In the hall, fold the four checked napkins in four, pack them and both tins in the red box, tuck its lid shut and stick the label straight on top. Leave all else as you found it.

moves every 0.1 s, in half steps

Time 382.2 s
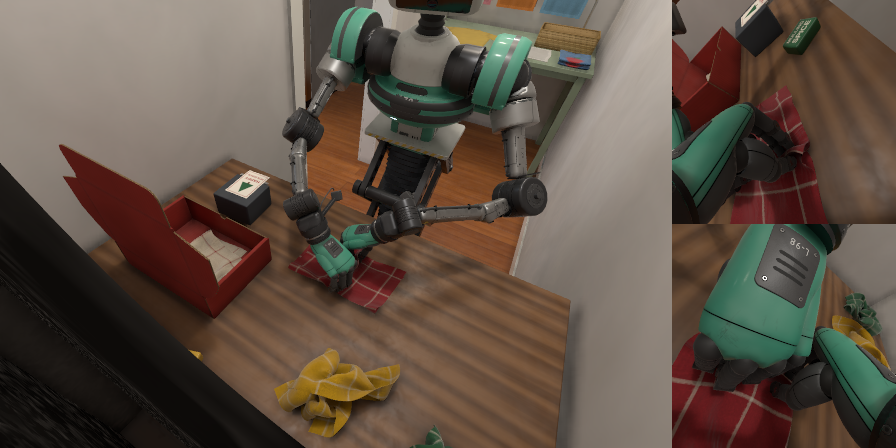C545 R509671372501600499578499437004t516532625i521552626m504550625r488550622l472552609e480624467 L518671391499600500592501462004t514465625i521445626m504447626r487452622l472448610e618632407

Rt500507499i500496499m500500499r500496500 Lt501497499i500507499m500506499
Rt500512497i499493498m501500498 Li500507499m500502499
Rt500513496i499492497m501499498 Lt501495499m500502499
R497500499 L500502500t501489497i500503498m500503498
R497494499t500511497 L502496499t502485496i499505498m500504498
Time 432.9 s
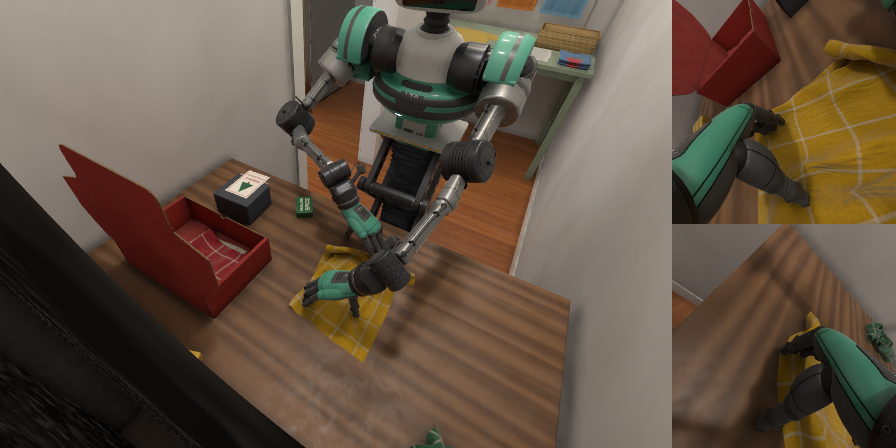C545 R525671400496600494582500443093t515490624i521592628m504604626r488605622l472603603e472628490 L504671355497600496591501458096t515509624i521398626m504398626r487398622l472399604e577606407

R500506500i501503499 Lt500488503i499505501m500503500
Ri501503499 Lt500490502
Ri501503499 Lr500501500
Lt501496501i500501500r500501500
Ri500501500 Lt501498501i501500500
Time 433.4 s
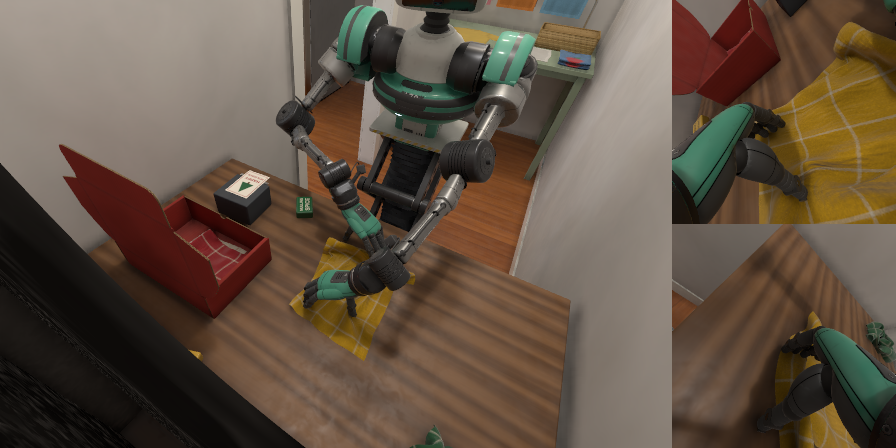C545 R525671400496600494582500443095t515490624i521595626m503605625r488605622l472603603e472628490 L504671355497600495591500458087t514503625i521402626m504400626r487403622l472402606e577606407

Ri500501500 Lt501500500i500499500m500499500r500501500
Ri500499500m501500499 Lt501501500
Li500499500
Lt501501500i500499500
Lt501502500m500499500
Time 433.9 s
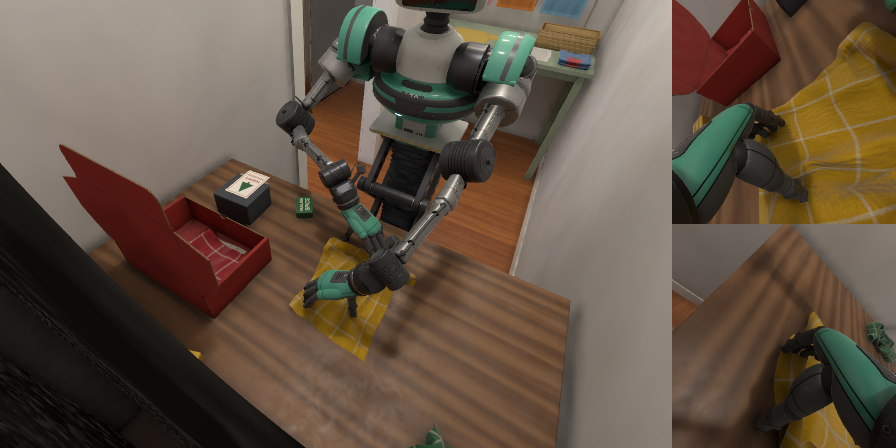C545 R525671400496600494582500443095t515490624i521595626m504605624r488605622l472603603e472628490 L504671355497600495591500458089t514504625i521400626m504400626r488403622l472402606e577606407

Ri500499501m500500501 Lt501500500
R499498498 L503500501t501496501i500502500m500501500
R499488498i499498501 L502490499t501495501
R499480498 L502478499
R500474500i500505499 L500470500t500506498i500496499m500498499r500494500l500496498
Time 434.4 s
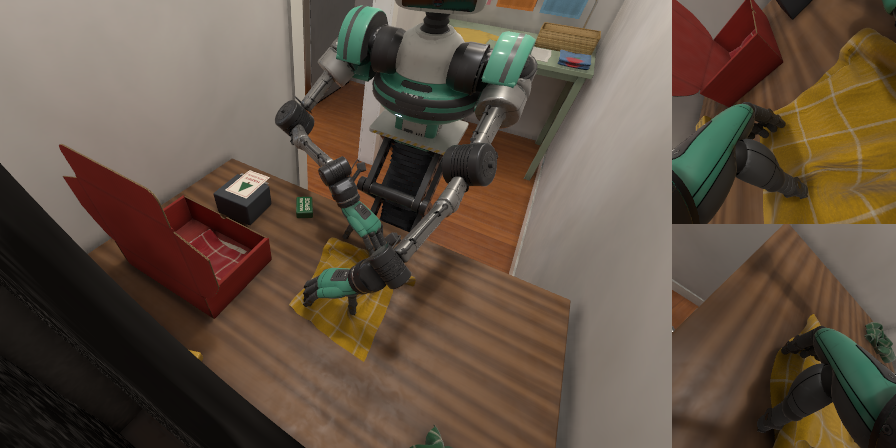C545 R525668399495600495582501443095t515490624i520594627m504605625r488605622l472603603e472628490 L504668355497600496591501458084t515501626i521402626m504400626r488403622l472402606e579607406

R501480502i501509498 L501478502t500508498m500498500
R500490500i501509498
hold
R500500500
Rt500502501 Lt500499500i500501500
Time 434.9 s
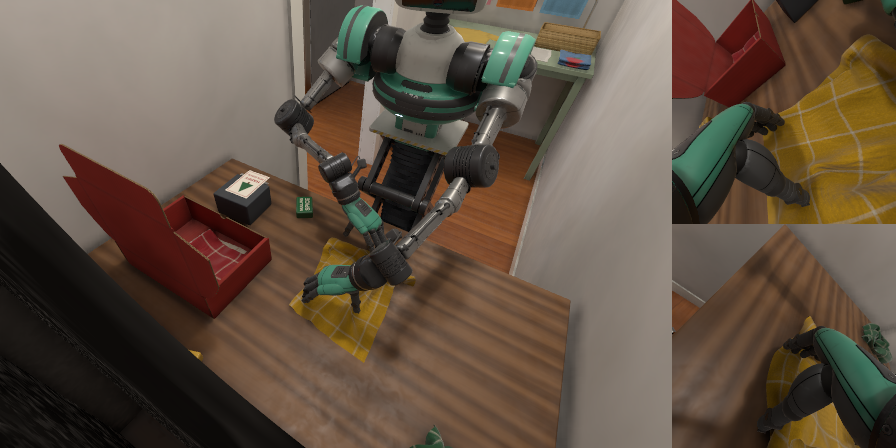C545 R525666400495600495582501443096t515490624i521602625m504605625r488605622l472603603e472627489 L504667355497600496591501459095t515508624i521398625m504398626r487398622l472399604e580608406

R493490505499504498500t500509501i500496500m500494500r500495500l500496502 L514488500501496502500t500493500i500507500m500506500r500505500l500504502
R482476510499512496500t500514501i500490500m500489500r500489500l500491504 L537474501502490503500t500487500i500512500m500511500r500511500l500509504
R475464513500516493500t500511500m500489500r500489500l500492504 L557464502504484502500t500488500i500511500m500511500r500511500l500509504
R473458514500518493500i500495498m500488500r500489500l500494503 L562460506504482502500t500488500i500511500m500512500r500511500l500508503
R471458515500518493500i500493499m500488500r500489500l500492502 L563458507505480504500t500494500i500504500m500510500r500511500l500509502
